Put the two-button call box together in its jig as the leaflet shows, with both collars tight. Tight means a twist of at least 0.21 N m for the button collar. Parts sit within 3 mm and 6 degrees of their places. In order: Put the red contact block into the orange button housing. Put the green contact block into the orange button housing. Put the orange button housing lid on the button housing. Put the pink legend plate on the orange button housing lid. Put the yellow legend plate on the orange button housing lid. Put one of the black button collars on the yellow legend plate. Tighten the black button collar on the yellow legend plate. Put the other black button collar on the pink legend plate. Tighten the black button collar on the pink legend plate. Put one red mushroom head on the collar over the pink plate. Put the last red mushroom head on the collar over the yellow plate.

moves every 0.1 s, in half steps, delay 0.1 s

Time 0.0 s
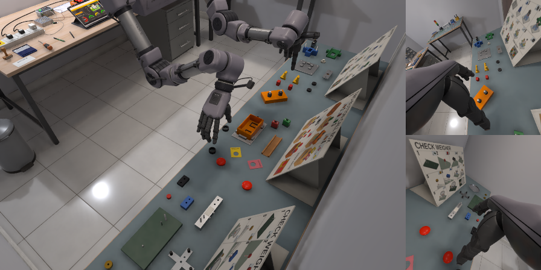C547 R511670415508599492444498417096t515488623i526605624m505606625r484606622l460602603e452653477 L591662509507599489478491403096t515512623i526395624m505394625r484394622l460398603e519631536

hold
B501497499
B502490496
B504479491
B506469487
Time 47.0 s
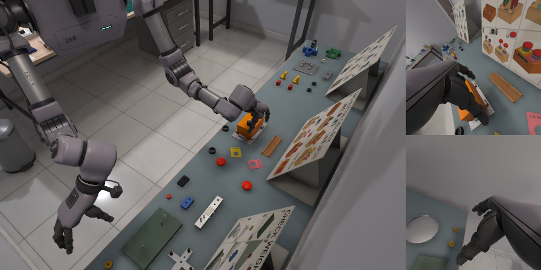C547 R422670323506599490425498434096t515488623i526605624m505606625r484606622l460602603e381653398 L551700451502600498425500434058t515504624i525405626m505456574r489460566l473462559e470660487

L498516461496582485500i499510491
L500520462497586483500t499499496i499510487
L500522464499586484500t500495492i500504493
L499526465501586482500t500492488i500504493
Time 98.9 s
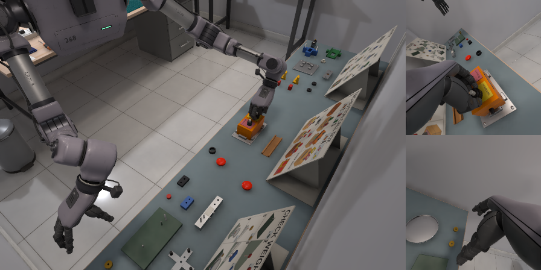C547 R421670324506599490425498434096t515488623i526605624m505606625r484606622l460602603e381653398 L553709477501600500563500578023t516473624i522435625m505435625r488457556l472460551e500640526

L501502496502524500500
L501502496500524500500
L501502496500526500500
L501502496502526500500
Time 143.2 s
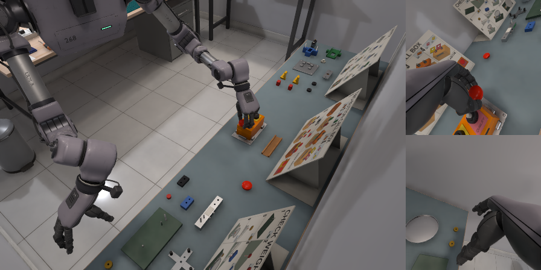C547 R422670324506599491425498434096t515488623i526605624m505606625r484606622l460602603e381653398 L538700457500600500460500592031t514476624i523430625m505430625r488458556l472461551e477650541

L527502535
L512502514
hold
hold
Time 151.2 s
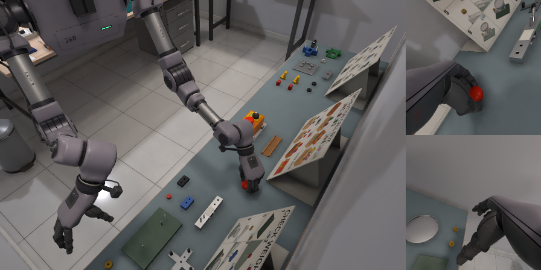C547 R421670323506599490425498434096t515488623i526605624m505606625r484606622l460602603e381653398 L536726395499600500460500592035t515480625i523430626m505430626r489460566l473462559e471653468

L500498500t503468490i499515495m500514494
L500486500m500514494r500500497
L501470504t503469490i499516496m500516495r500500497l500500498
L506446523500494500500m500516495l500500498
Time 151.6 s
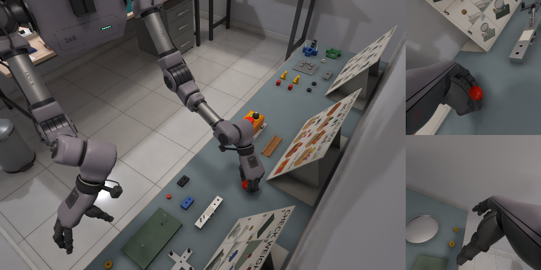C547 R421670323506599490425498434096t515488623i526605624m505606625r484606622l460602603e381653398 L536725395499600500460500592031t515477624i522431625m505430625r489460563l473462557e471653469

L511426548500488500500r500500497l500500498
L516424577500480500500m500516494r500499497l500499498
L521428598500472500500
L523438611502468500500r500499498l500499498
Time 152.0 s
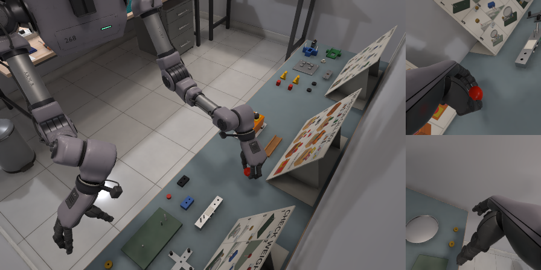C547 R421670323506599490425498434096t515488623i526605624m505606625r484606622l460602603e381653398 L537714401500600499455501589031t515477624i522432625m505430625r489460560l473462555e467658479

L525448613502466500500
L526456617500466502500r500499498l500499498
L526464621500466502500
L525472623502468500500
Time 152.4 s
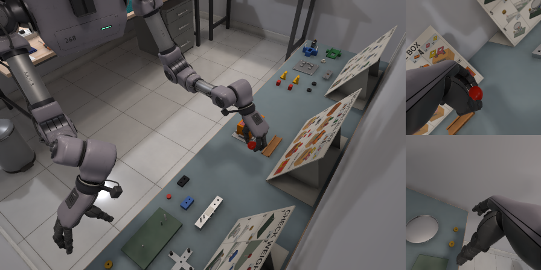C547 R421670323506599491425498434096t515488623i526605624m505606625r484606622l460602603e381653398 L543700427500600499433501574031t515477624i522432625m505430625r488458557l473461552e468662500

L525478623502468500500
L528488622500468500500
L528498622500468500500
L523510613500468500500
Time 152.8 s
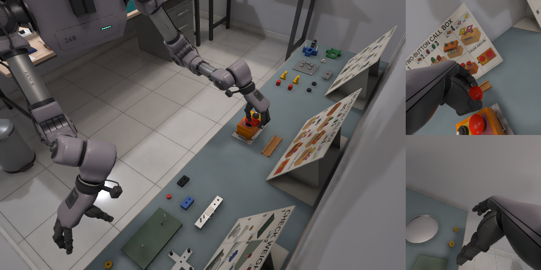C547 R421670323506599491425498434096t515488623i526605624m505606625r484606622l460602603e381653398 L548695453500600500417501556031t515477624i522432625m505430625r488458556l472460551e473658527

L521518600500470500500
L515520571500480500500
L509518544502488500500
L505512519
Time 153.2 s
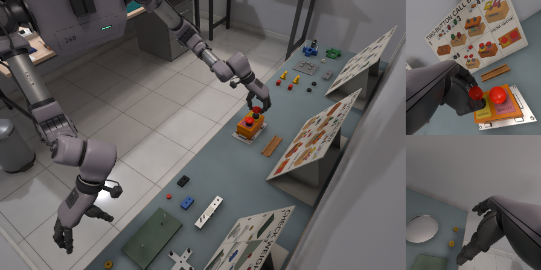C547 R421670324506599491425498434096t515488623i526605624m505606625r484606622l460602603e381653398 L553698474500600500408501539031t515477624i522432625m505430625r488458556l472460551e477647546

hold
L500500500500500500500
hold
hold
L498504498
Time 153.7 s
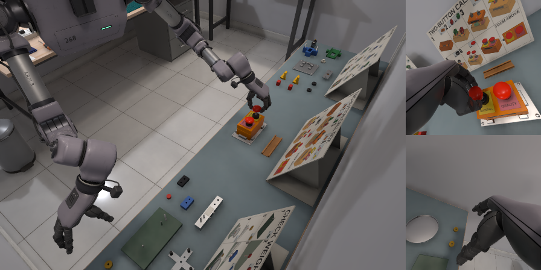C547 R421670323506599490425498434096t515488623i526605624m505606625r484606622l460602603e381653398 L553700476500600500407500537031t515477624i522432625m505430625r488458556l472460551e477647548

L498508498
L498510498
L500510500
L502510500
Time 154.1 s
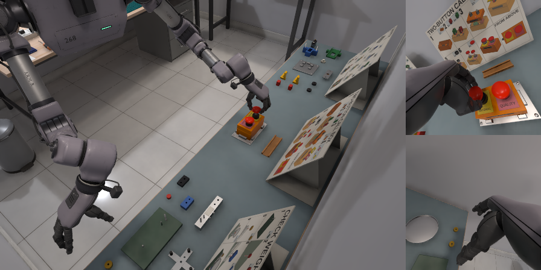C547 R421670323506599490425498434096t515488623i526605624m505606625r484606622l460602603e381653398 L553701476500600500407500537031t515477624i522432625m505430625r488458556l472460551e476648547

L500510500
L500510498
L500510500
L500512500
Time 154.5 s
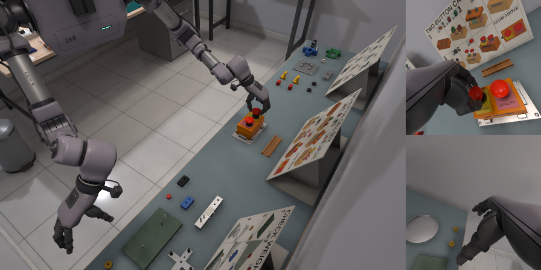C547 R421670323506599490425498434096t515488623i526605624m505606625r484606622l460602603e381653398 L553703476500600500407500537031t514477624i522432625m505430625r488458556l472460551e475649546

L500514500
L500512500
L500512500
L498512500
